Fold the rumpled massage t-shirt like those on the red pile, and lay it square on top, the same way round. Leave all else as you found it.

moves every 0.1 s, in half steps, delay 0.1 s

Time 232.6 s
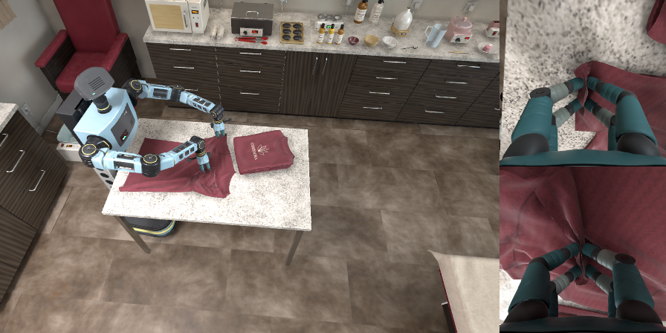C556 R436881502511598485472517595001t519489629i519506628m481509629r481492629e380802455 L454882571499600500535500406001t519511629i519494627m481493628r481509628e385826607

R499496503t499492502i500511503m500509502r500490502
R500494507t499480502i500524503m500522502r500477502
R497492511t499488503i500518503m500515502r500484502
R496486516t500486501i500518501m500517501r500482501
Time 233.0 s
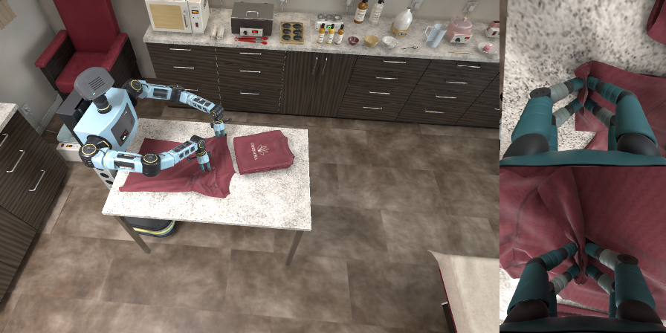C556 R437880503511598485472517595025t518478631i519519631m481520631r481480630e380802456 L454882571499600500535500406001t519511629i519494627m481493628r481509628e385826607

R492482523t500496500i500507500m500506500r500494500
R491474524t500495500i500506500m500506500r500494500
R489466520t500496500i500504500m500504500r500496500
R486452508505504501500
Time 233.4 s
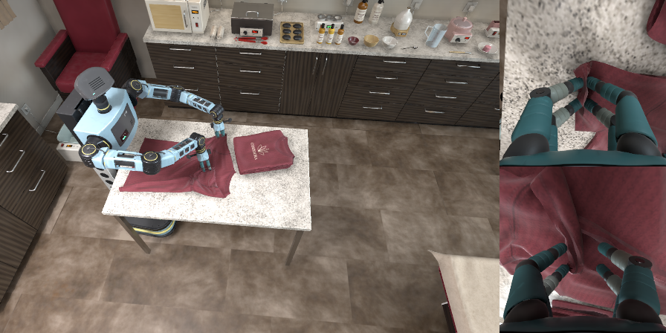C556 R436877506511598485472517594044t518470631i519530631m481530631r481470631e380801458 L454882571499600500535500406001t519511629i519494627m481493628r481509628e385826607

R481442495513508502500t500496500i500505500m500505500r500496500
R476434479515512503500
R473428469518512503500t500496500i500505500m500505500r500496500
R469426462518512503500i500503500m500503500
